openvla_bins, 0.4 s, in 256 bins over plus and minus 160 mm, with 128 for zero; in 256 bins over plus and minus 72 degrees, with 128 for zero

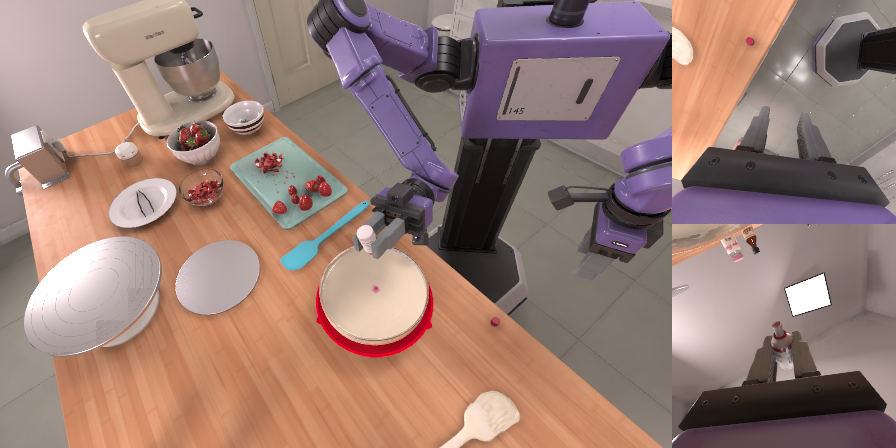R 53 32 554, -63 56 -54, 76 29 -58, 25. L 416 59 579, 10 62 78, 47 -72 51, 40. Camera 1593, -10 -62 -78

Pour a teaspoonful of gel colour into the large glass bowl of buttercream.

123 128 131 122 141 116 49 128 128 128 128 128 128 109
